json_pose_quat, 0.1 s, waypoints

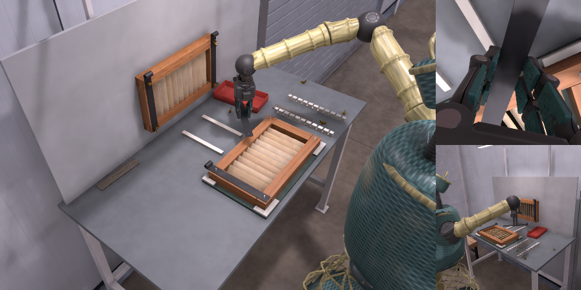R 785 -28 108, 1 0 -100, -55 -84 -1, 32. Base. Camera -108 895 1127, 55 -48 -69, -66 -75 0
{"arm": {"position": [0.785, -0.028, 0.108], "rotation": [0.003, -0.958, 0.285, -0.004], "gripper": 0.032}, "base": [0.000, 0.000, 0.000]}

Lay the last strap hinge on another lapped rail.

{"arm": {"position": [0.723, -0.079, 0.108], "rotation": [0.002, -0.990, 0.140, -0.004], "gripper": 0.022}, "base": [0.000, 0.000, -0.001]}
